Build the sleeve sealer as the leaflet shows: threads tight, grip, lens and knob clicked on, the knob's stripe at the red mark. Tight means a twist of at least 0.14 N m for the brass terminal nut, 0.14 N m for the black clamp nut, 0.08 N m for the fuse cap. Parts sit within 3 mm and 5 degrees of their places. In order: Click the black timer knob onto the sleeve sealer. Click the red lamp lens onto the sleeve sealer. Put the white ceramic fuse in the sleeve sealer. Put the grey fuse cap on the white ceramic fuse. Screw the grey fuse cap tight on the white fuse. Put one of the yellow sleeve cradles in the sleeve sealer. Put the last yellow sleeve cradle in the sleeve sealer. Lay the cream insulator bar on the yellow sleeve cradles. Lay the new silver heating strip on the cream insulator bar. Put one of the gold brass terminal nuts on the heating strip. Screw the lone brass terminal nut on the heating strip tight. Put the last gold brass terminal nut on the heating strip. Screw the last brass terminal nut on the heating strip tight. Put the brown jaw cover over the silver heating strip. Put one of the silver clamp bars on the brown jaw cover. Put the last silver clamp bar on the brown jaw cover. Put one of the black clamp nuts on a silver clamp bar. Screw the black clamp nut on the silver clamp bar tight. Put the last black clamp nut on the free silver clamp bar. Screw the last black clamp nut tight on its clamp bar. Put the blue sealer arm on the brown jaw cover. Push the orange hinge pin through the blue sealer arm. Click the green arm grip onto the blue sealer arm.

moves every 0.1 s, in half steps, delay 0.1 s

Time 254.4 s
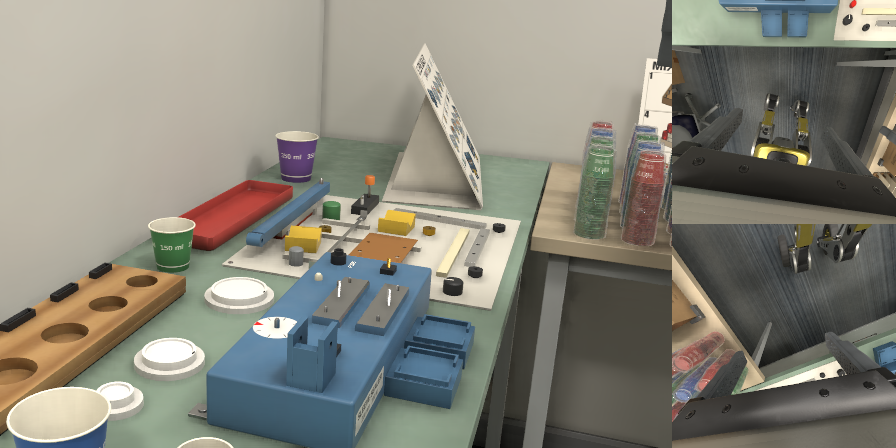C519 R629552503500600500449500414110e698484521 L581520434500600500551500586110e557494372

hold
E496510
E488533
E480559
E475572
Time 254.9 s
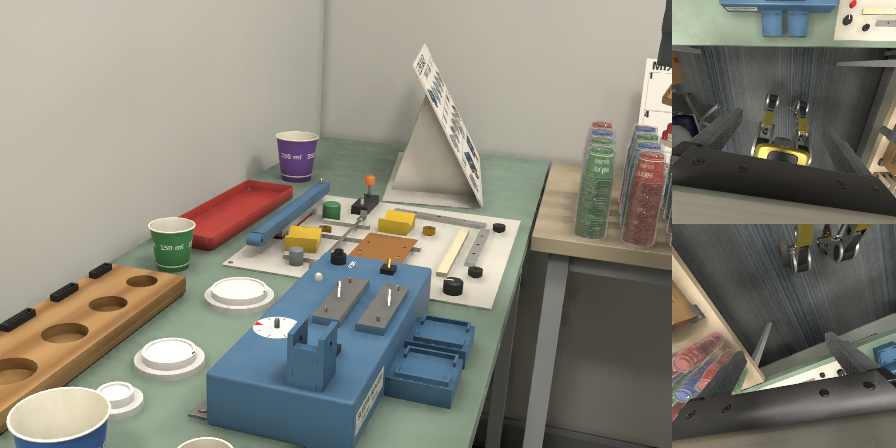C519 R629552503500600500449500414110e698484521 L581520434500600500551500586110e557494372

E479561
hold
hold
hold
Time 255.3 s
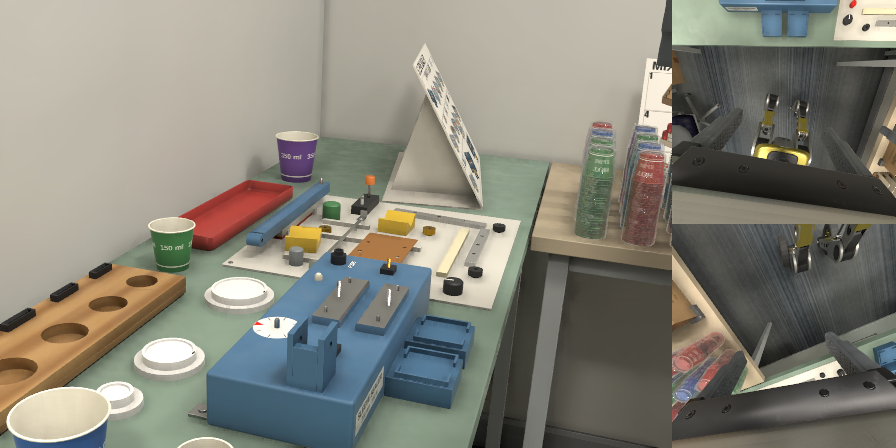C519 R629552503500600500449500414110e698484521 L581520434500600500551500586110e557494372

hold
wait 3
B503500501
B511500505
B523500510
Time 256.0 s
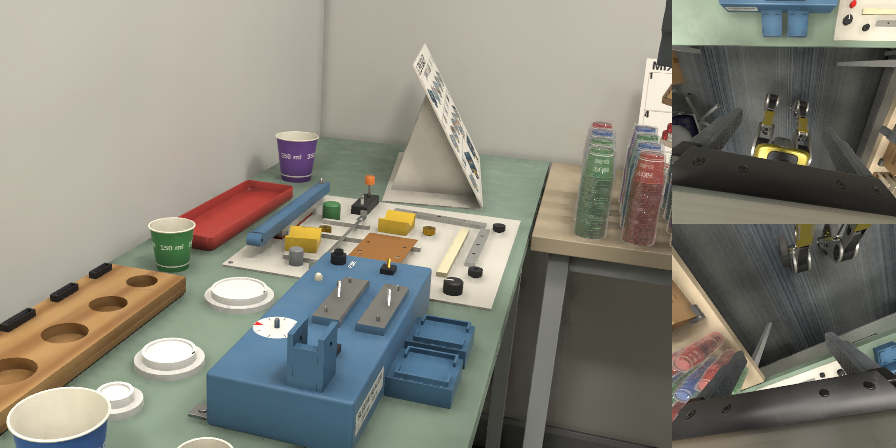C519 R629552504500600500449500414110e696484522 L581520434500600500551500586110e556494372

B535500515
B546501519
B554501522
B560502525
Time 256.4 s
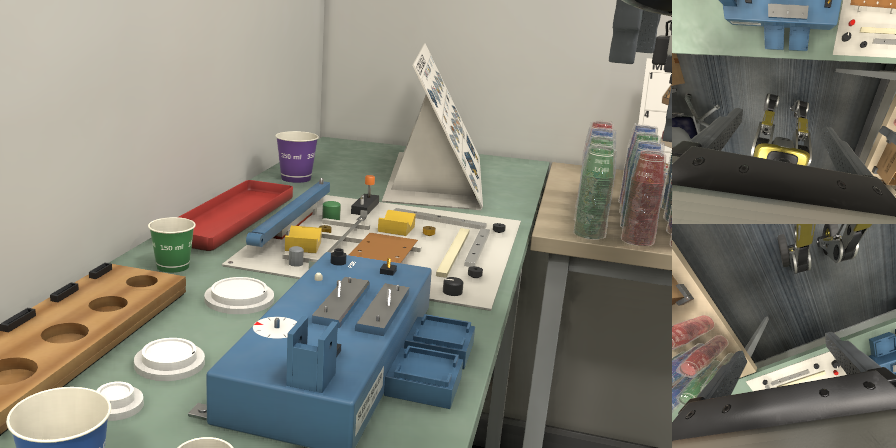C519 R614552509500600500453500412110e682484529 L569520437500600500547500588110e547494375

B564502527
B567502528
B566501528
B563501527
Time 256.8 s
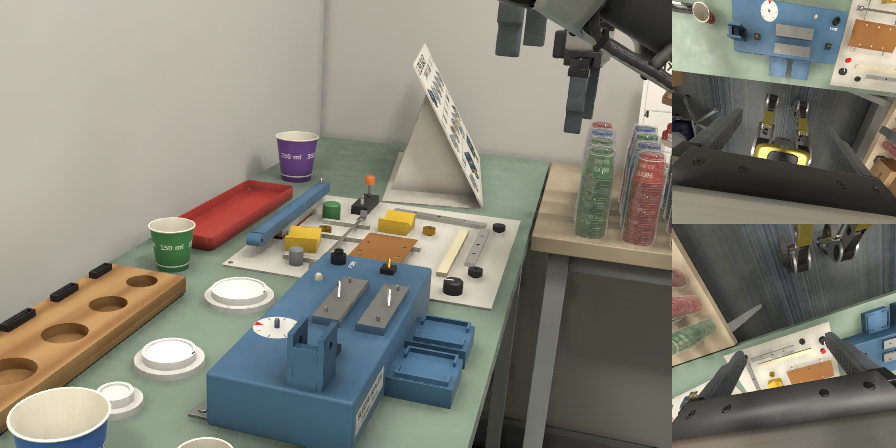C519 R578552518500600500461500408110e639484546 L539520443500600500539500592110e520494379

B558501525
B551501522
B541501518
B530501513
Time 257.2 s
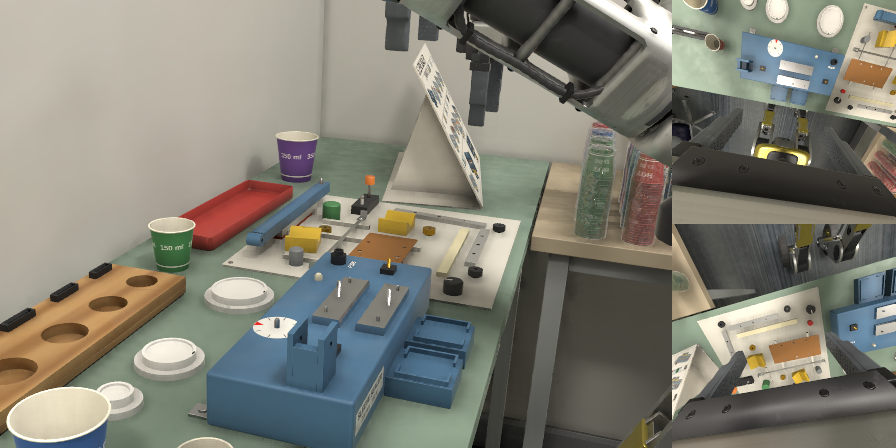C519 R552552523500600500467500406110e616484553 L518520446500600500533500594110e506494380

B518501508
B507500503
hold
hold
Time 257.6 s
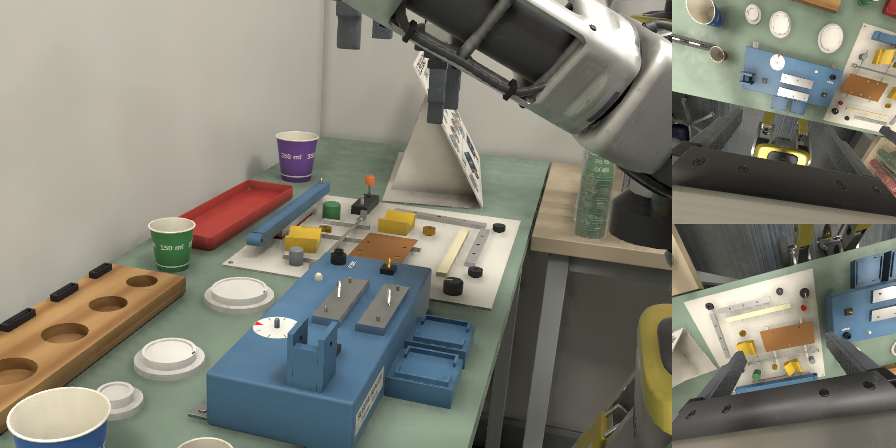C519 R541552524500600500469500405110e604484556 L509520446500600500531500595110e499494380

hold
hold
hold
hold
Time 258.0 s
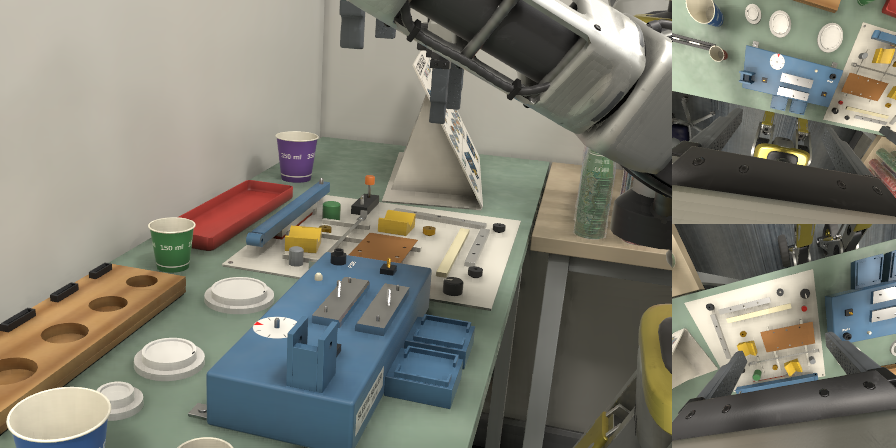C519 R541552524500600500469500405110e605484556 L510520446500600500531500595110e500494380

R506500511499508503500 L499502489
R510498524497518506500 L496506480e507496474
R516494535494526510500 L495508473e513490464
R520492542494530510500 L494508472e515488460
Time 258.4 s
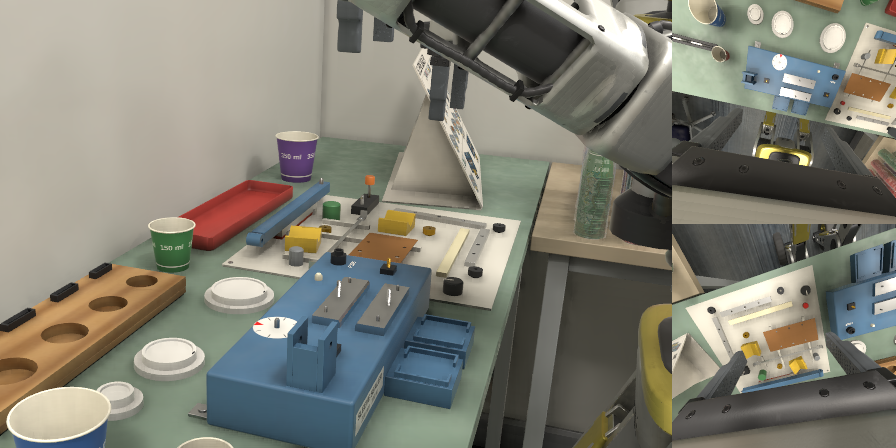C519 R543551528497600498461497408110e608486558 L509521443500600500531500595110e500494378

R521492543494532510500 L490508469e517488459
R520492542494532510500 L490508469e517488459
R517494536496528509500 L494508472e516492467
R515496533497522506500e524572515 L495506478e513496473
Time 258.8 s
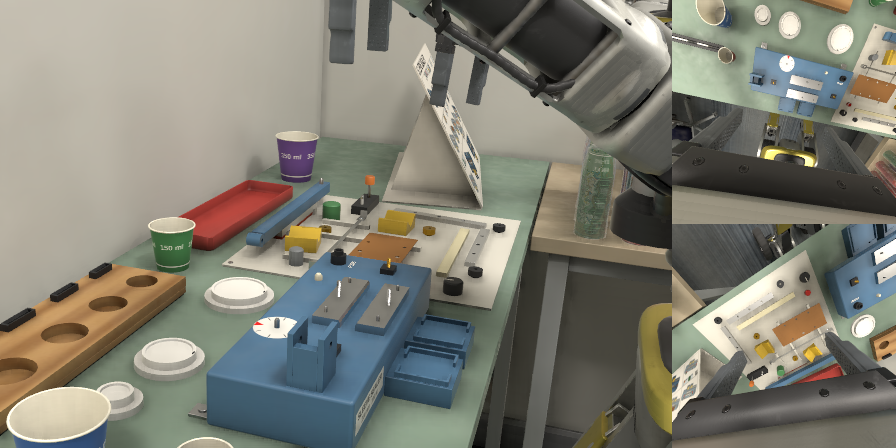C519 R547549537487599495440488421110e622506564 L507523436500600500531500595110e504491368

R511496530497520506500e520558508 L496504480
R512494532497522506500e533524494 L495506478
R514494535496526509500e551486477 L495508473
R519492540496530509500e563468465 L493508470
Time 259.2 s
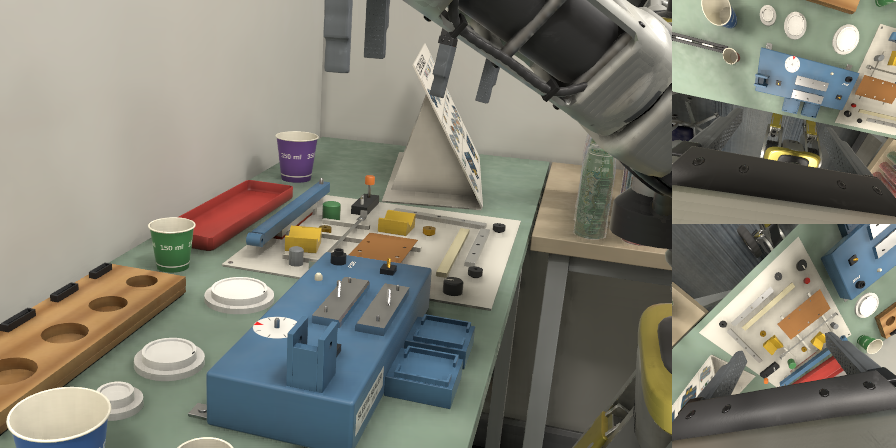C519 R549549543482598494430483430110e626513564 L506524432500600500531500595110e505491364

R521490543494532510500 L492508468
R522492545494532510500 L491510466e511512469
R522490545494532510500 L493508465e520500465
R522490545494532510500 L496508466e520500465
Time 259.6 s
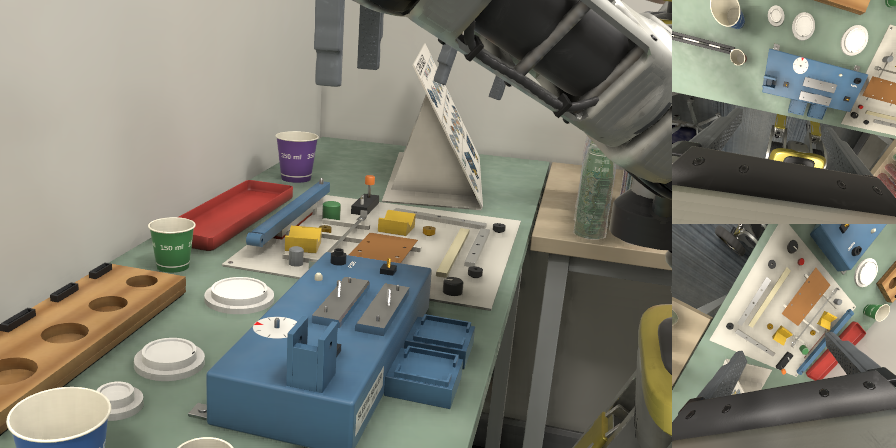C519 R554547553473596495418474449110e639506556 L505526425500600500531500595110e507494358

R518492547493532513500 L494508467e515508469
R516494548493532513500 L492508468
R518494547494534510500 L492510468
R518490547494534510500 L492510468
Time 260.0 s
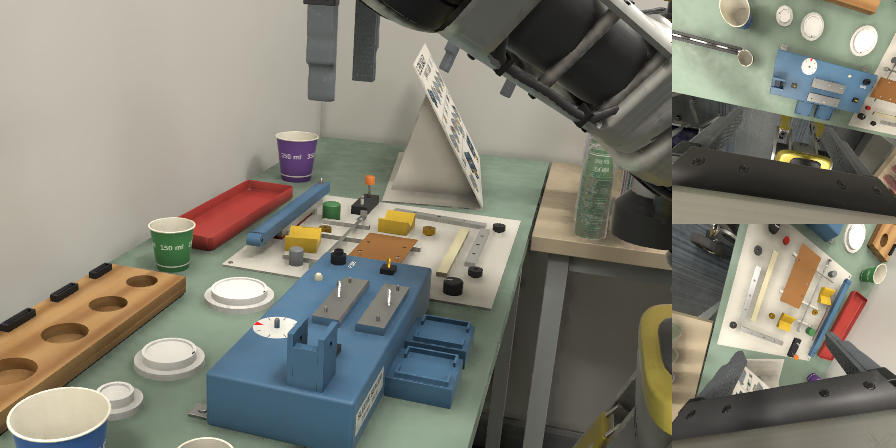C519 R558545564463593498410464475110e648503548 L503528417500600500531500595110e511497349

R519490544494532510500 L493510465
R520490546494532510500 L492508463
R522492545495532512500 L493508465
R523492547495532512500 L492508468
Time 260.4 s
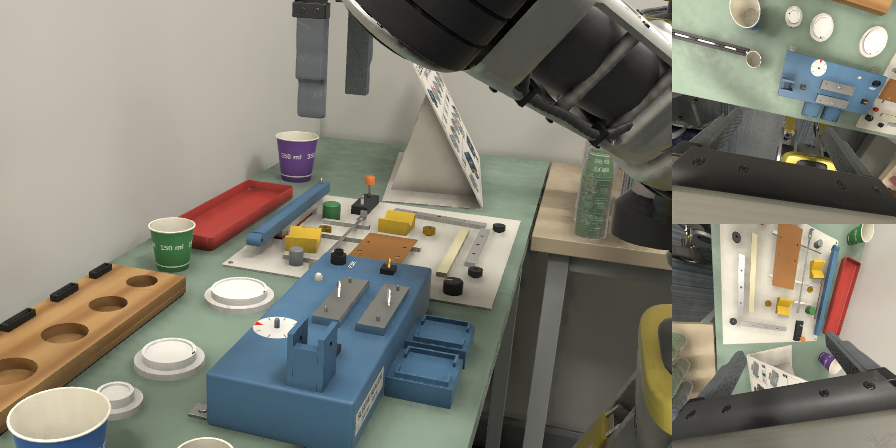C519 R562543572457590503410457496110e651503544 L502530411500600500531500595110e513500345

R522490550494532510500 L493508470
R519490549492534511500 L492508468
R516494548492534511500 L493508465
R516494548495532512500 L493508465
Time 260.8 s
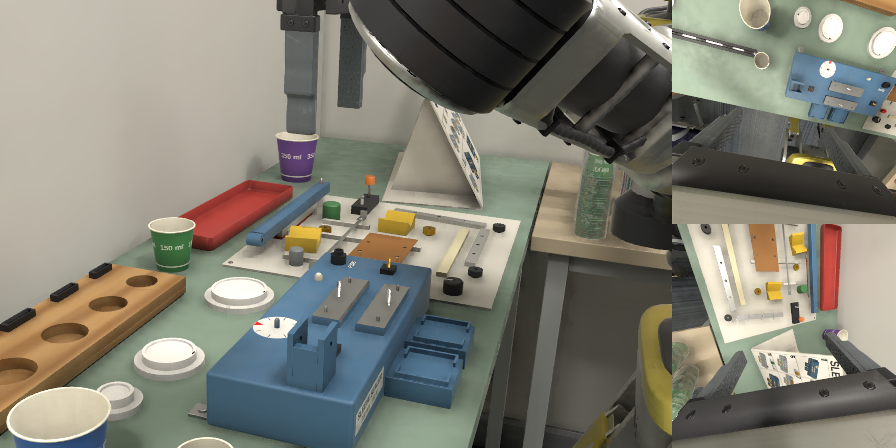C519 R566541582451587509416450520110e655503541 L500531404500600500531500595110e516504340

R515494551494532510500 L491508466
R512494557494532510500 L492510468
R507498569494532510500 L492510468e520510478
R503502578495532512500 L494510467
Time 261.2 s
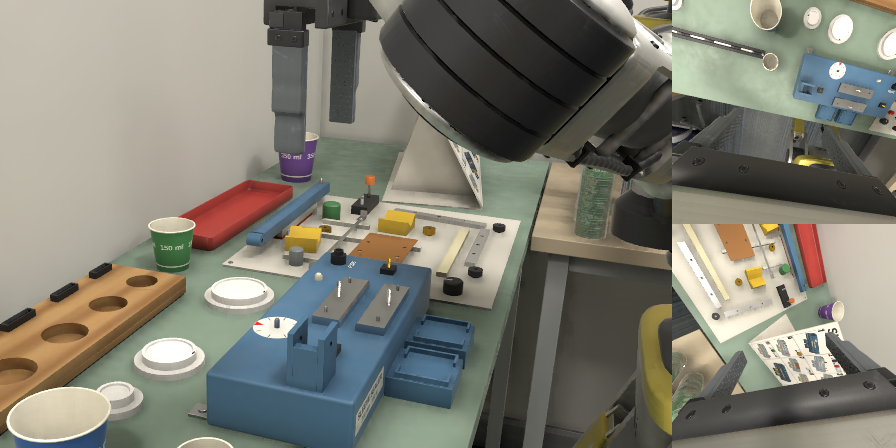C519 R569540594447583518427445541110e655502540 L499534397500600500531500595110e519508335

R500504581495534512500 L494510467
R499506580494534510500 L493512465
R497504581494532510500 L491508466
R498504582495532512500 L491508466
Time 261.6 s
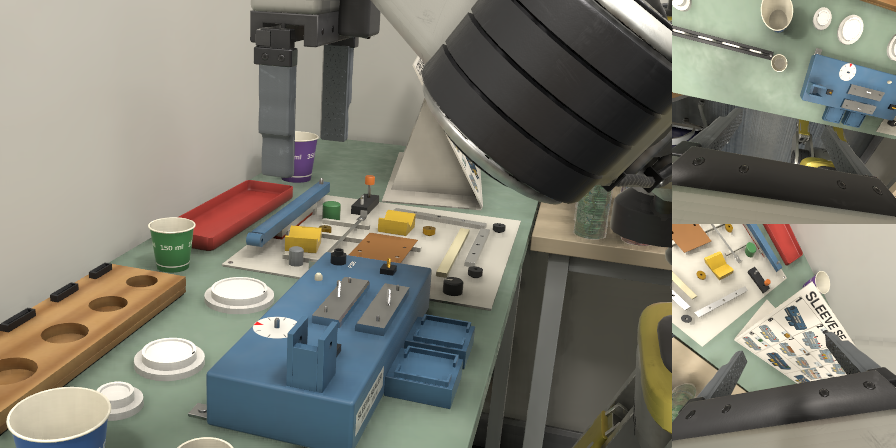C519 R569541613446580528446442562110e649502547 L497536388500600500531500595110e525512330

R501504583495534512500 L492508468
R500504581495534512500 L494508467
R497504581494532510500 L493508465
R497504581494532510500 L493510465e525506487
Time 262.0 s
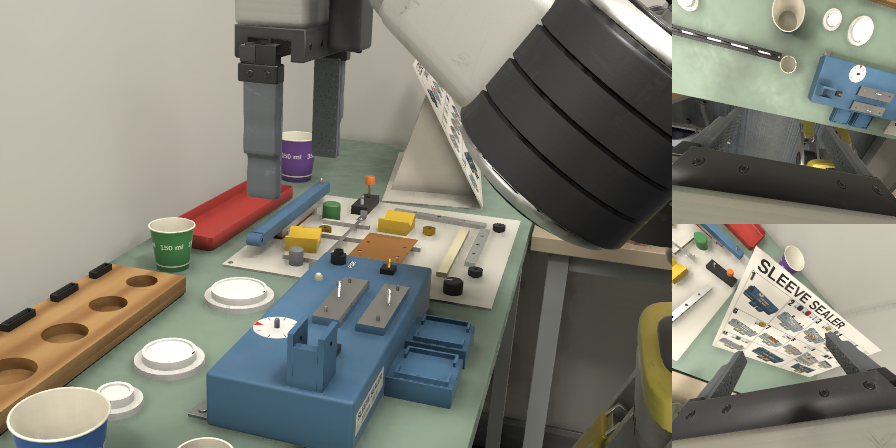C519 R569542629447577536465442573110e644504552 L495537382500600500531500595110e527515327

R497504581495532512500 L492510468e527502486
R499504580495534512500 L493508470e523506488
R500502581495534512500 L495510469e519508490
R500502572496530509500 L494508472e518508491
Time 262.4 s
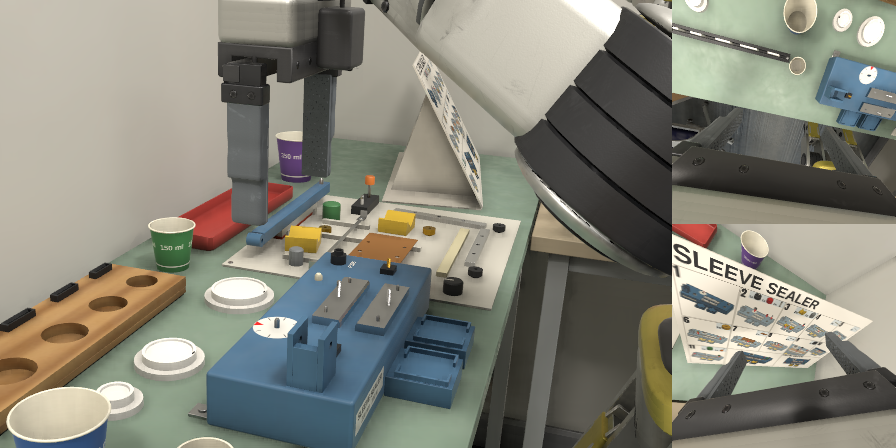C519 R569543646451575544489444582110e635509559 L494539375500600500531500595110e533516324

R499502557497522506500 L494504476e514504493
R497500547498518505500 L496504480e512502496
R498498539500514504500e451562523 L496504484e509502495
R501502531500512504500e442586524 L498504488e507502496
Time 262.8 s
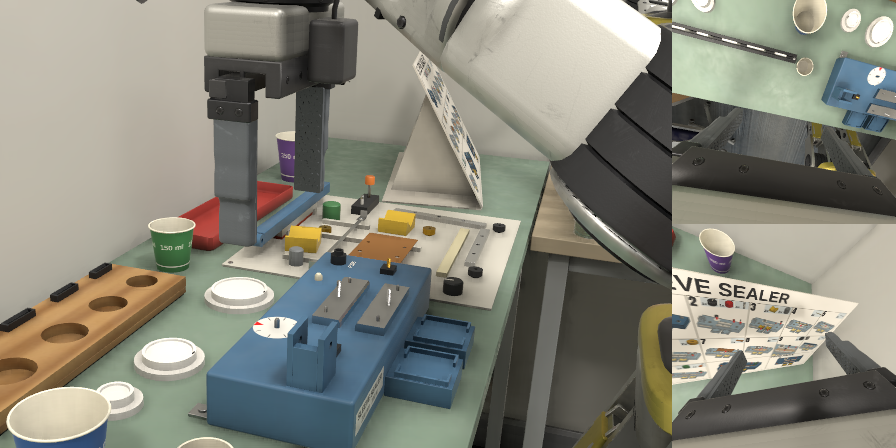C519 R569543659454573550506446584110e622520567 L493541370500600500531500595110e536518322

R503504528498512505500e427582520 L498502492
R502504517496510502500e436550511 L500500496
Re466516504
R498496501
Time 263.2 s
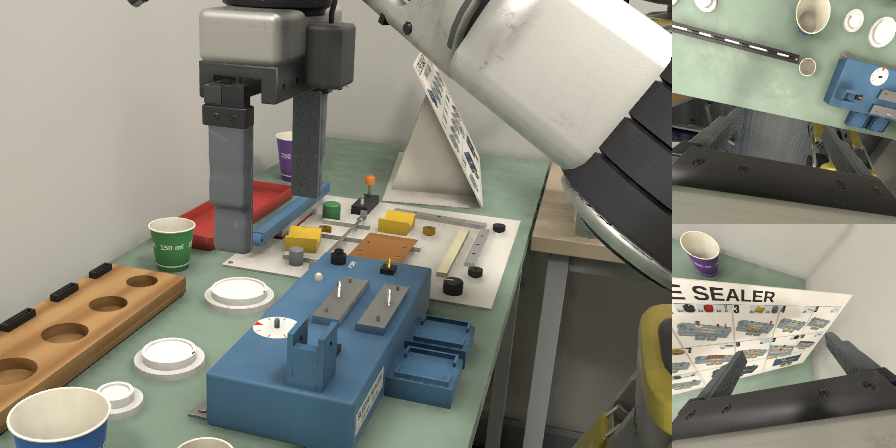C519 R569544662456574551512448585110e611531569 L493541369500600500531500595110e537518322

L500500500
hold
hold
hold
Re517488498
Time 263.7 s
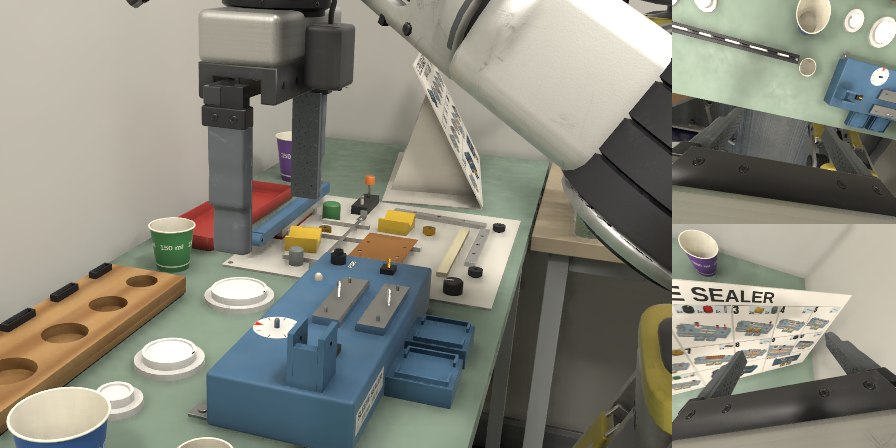C519 R569544662456574552512448584110e610531570 L493541369500600500531500595110e537518322

Re523480497
hold
Re514486497
Re514486497
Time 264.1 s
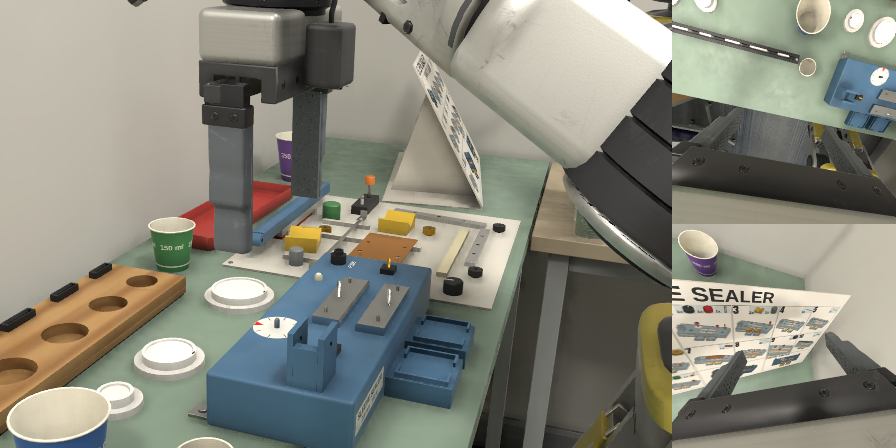C519 R569543662456573552512448584110e613529569 L493541369500600500531500595110e537518322

Re515484499
hold
Re514486497
Re507492496
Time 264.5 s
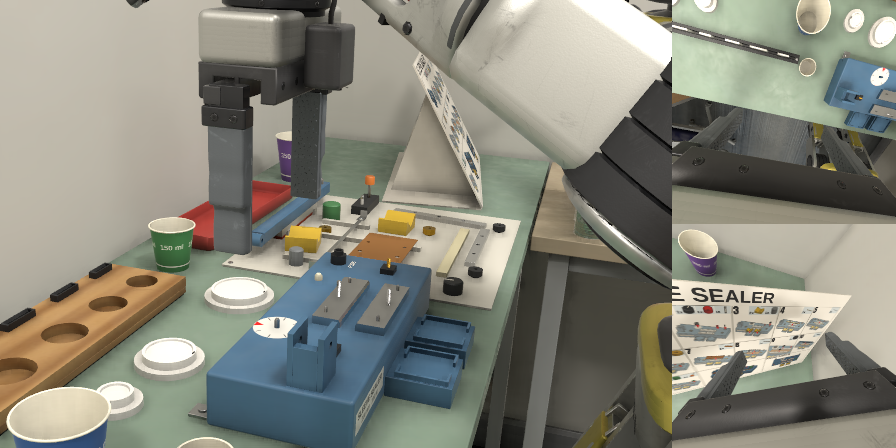C519 R569543662456573552512447584110e615527569 L493541369500600500531500595110e537518322

Re507492496
Re507492496
Re507492496
Re507492496
Re507492496
Re507492496
Re507492496
Re507492496
Re507492496
Re507492496
Re507492496
Re507492496
Re507492496
Re507492496
Re507492496
Re507492496
Re507492496
Re507492496
Re507492496
Re507492496
Re507492496
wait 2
R505508493505496497500
R509516482512490493500e576444478
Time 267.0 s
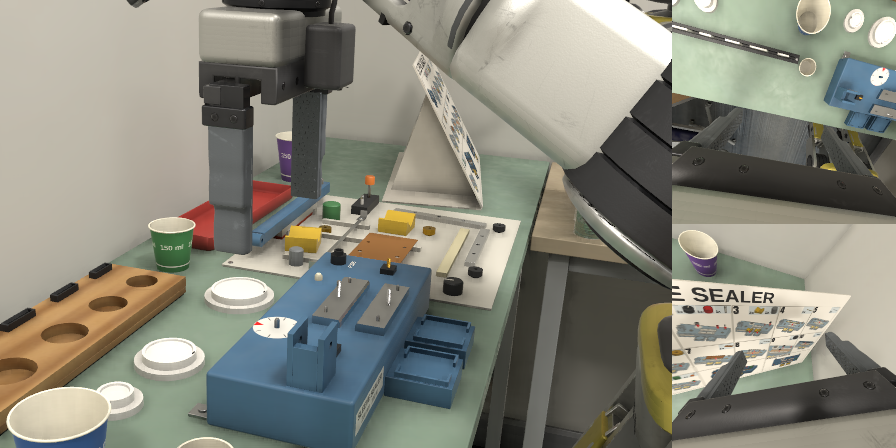C519 R569544662456573552512447584110e618525568 L493541369500600500531500595110e537518322

R514526467518486491500
R521536457518484491500
R526544455519482488500
R526544459519482488500
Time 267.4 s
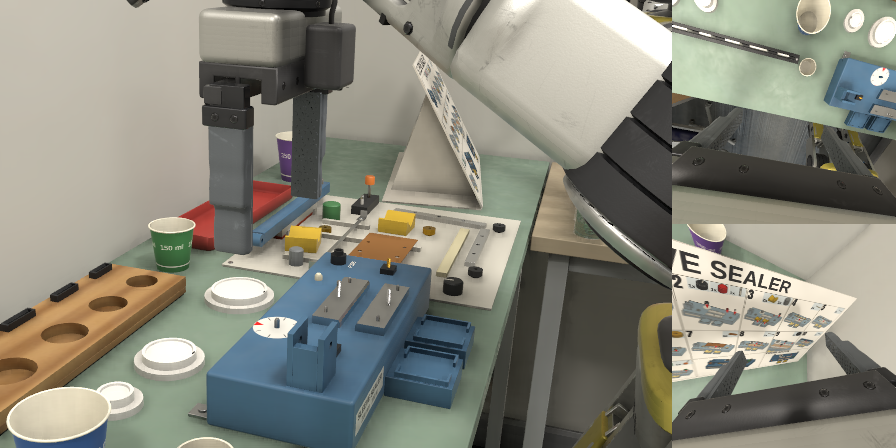C519 R572549657456570557501438578110e631513562 L493541369500600500531500595110e537518322

R524542460519482488500
R523540458520482487500
R522536461519482488500
R518532466517484489500
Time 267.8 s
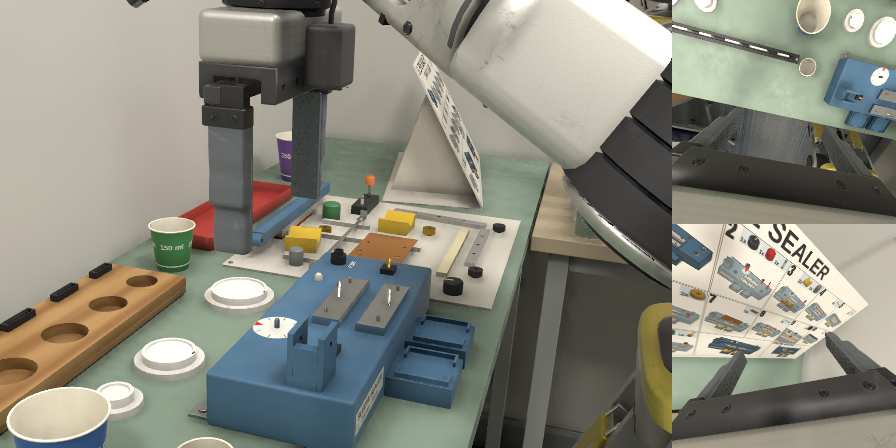C519 R577558648455565561485427567110e641507555 L493541369500600500531500595110e537518322

R514526475513488491500
R511520478508492494500
R507512487
R502504495502498499500
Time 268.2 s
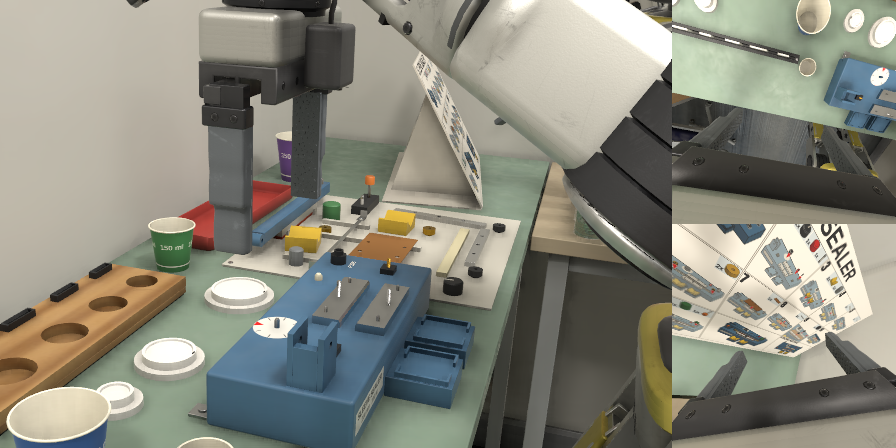C519 R580563642453562563475422558110e644504551 L493541369500600500531500595110e537518322

R498500501
hold
R499500498
R497498481495504498500
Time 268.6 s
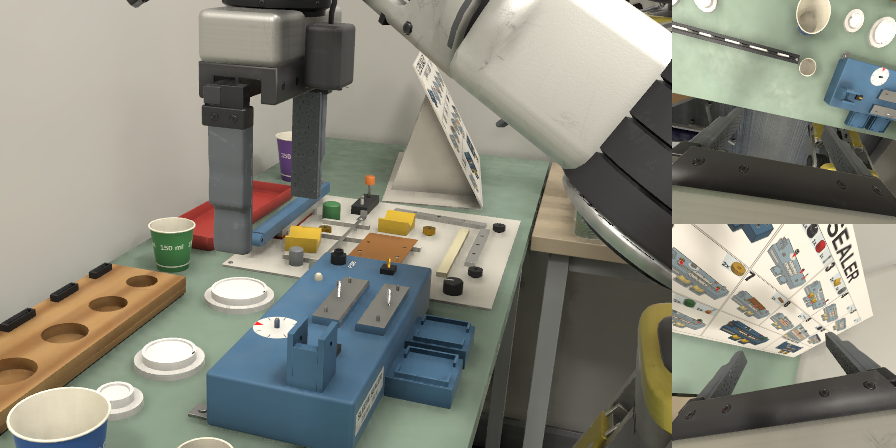C519 R580564641453562563474422557110e645504551 L493541369500600500531500595110e537518322

R493496461489508497500
R490494438485512497500
R487496421482516496500
R486494413479518495500
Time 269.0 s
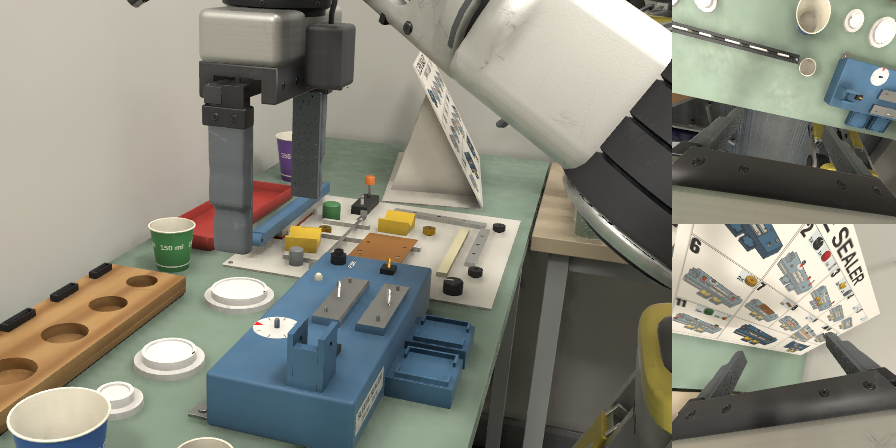C519 R579563634457566561476426563110e642494549 L493541369500600500531500595110e537518322

R485492411478518496500
R488490413478518496500
R489490415478518496500e509476470
R487492416478518496500e525498478
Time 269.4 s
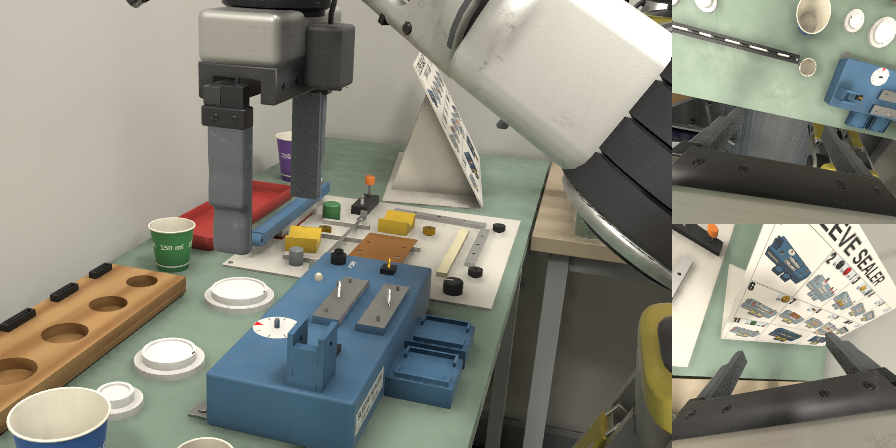C519 R576561615468577555482438576110e635478541 L493541369500600500531500595110e537518322

R485492415478518496500e531512486
R485494415479518495500e530520493
R485496415479518495500e528524501
R480504415478518496500e519532515
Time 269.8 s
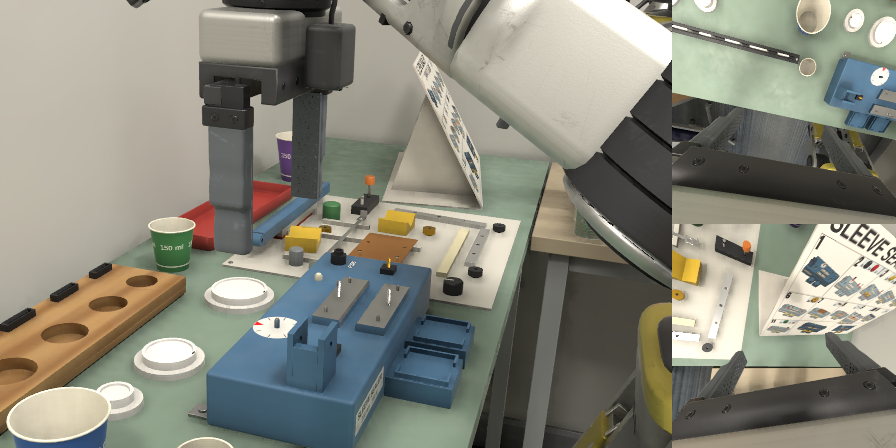C519 R573559597477585547491450586110e640479537 L493541369500600500531500595110e537518322

R474512416477518494500e507538530
R467520420477516494500e485528540 L500500500
R462526423478516496500e468516542
R459528422478518496500
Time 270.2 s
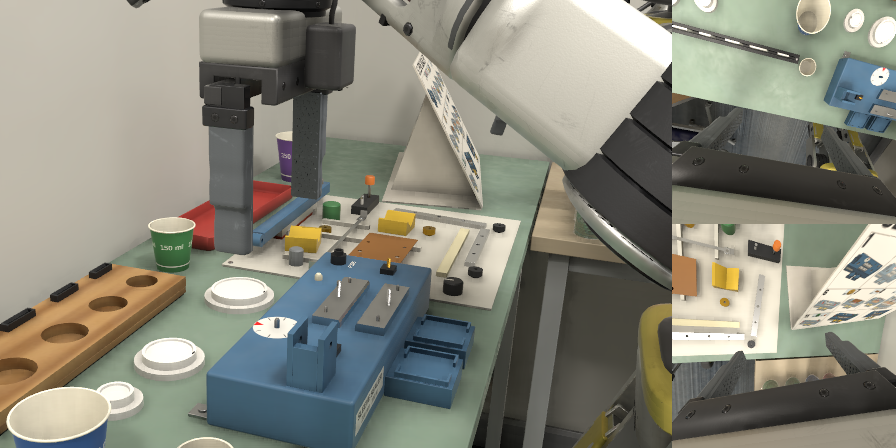C519 R568561580486593535501465594110e641485542 L493541369500600500531500595110e537518322

R461528421479518495500
R462528423479516495500
R460530424479516495500
R461530426478518496500
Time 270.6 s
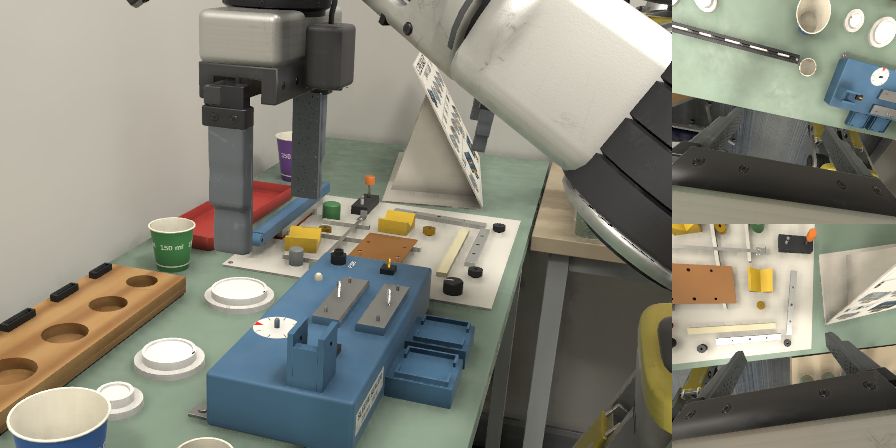C519 R560567563493597522513479597110e632489552 L493541369500600500531500595110e537518322

R461530426478518496500
R464526431480516497500
R467524438482514496500
R475518452485510497500
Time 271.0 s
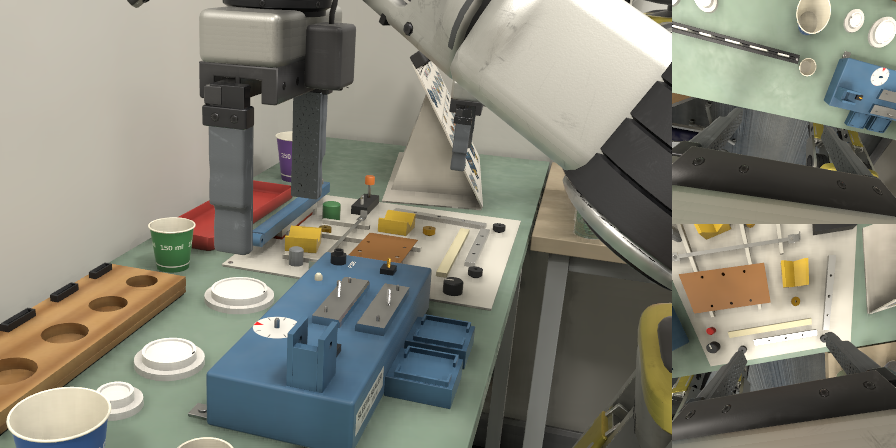C519 R552573547498600507525493597110e619498562 L493541369500600500531500595110e537518322

R480512467490508498500
R489506483496504500500
hold
R499500498
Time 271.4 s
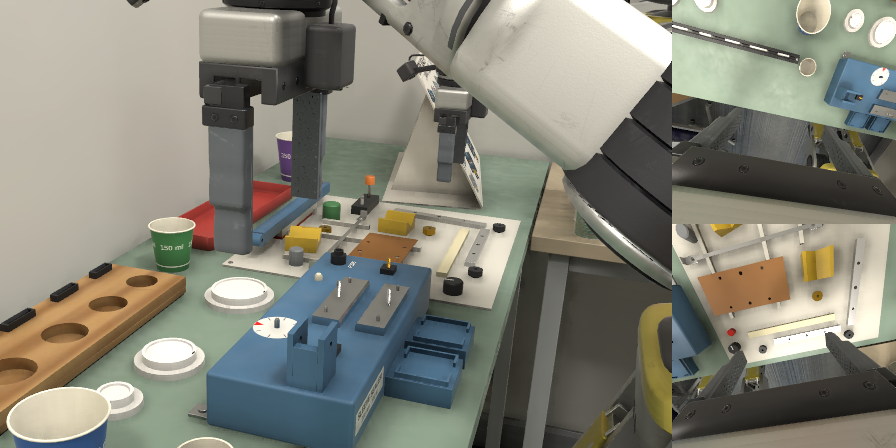C519 R548576540500600500531500595110e612499564 L493541369500600500531500595110e537518322

hold
hold
R499508480500500500460
R498518458500500500460
R496526437500500500460
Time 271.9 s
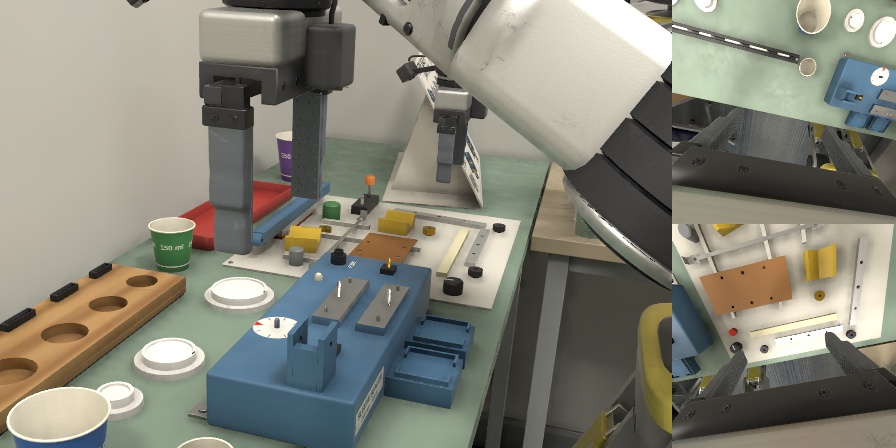C519 R547577538500600500531500595095e611499564 L493541369500600500531500595110e537518322

R496532423500500500480
R497534418
R499532417
R498532420
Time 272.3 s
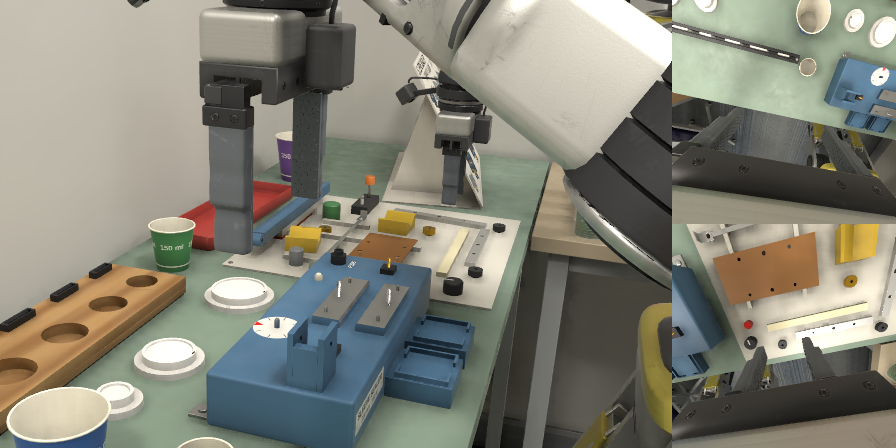C519 R547584521501600500530499595050e590489560 L493541369500600500531500595110e537518322

R497536422e401506475
R497542434e411530486
R497546452e427546495
R498544474e451544501
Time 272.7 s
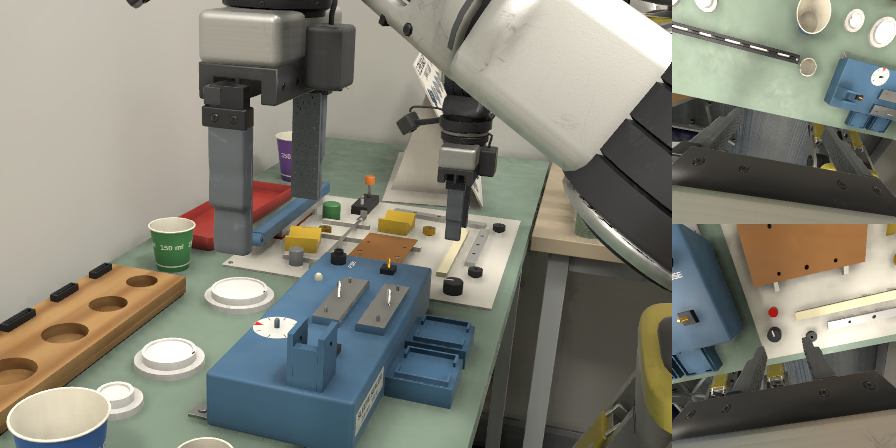C519 R546591507501600500530499595050e574491556 L493541369500600500531500595110e537518322

R500538491
R500522500
hold
R500500500
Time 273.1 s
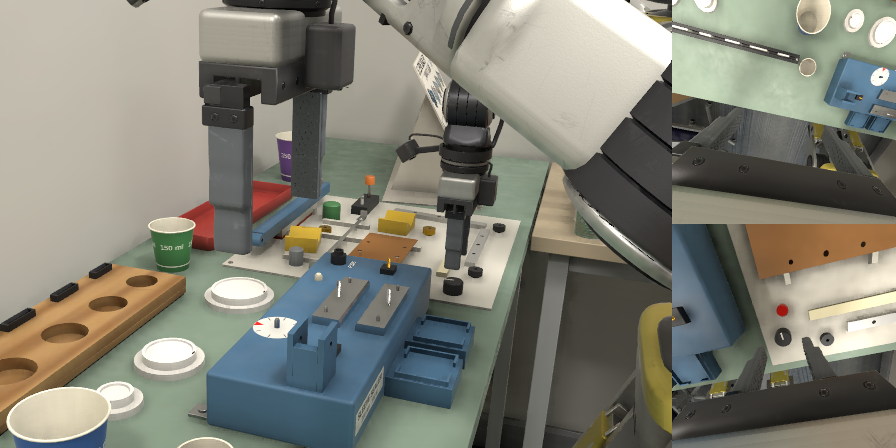C519 R546599504500600500531500595050e566498556 L493541369500600500531500595110e537518322

hold
hold
R500508500
R499516498
R497524499
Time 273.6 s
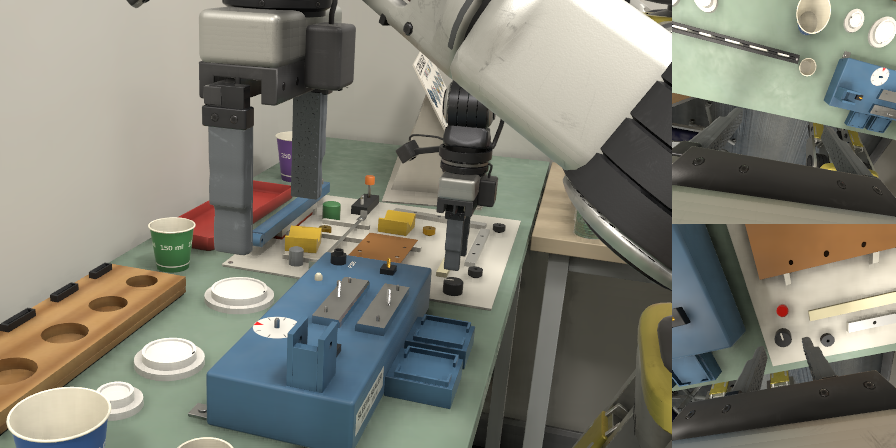C519 R546599504500600500531500595050e566498556 L493541369500600500531500595110e537518322

R498530501
R500530500
R499526498
R497520499
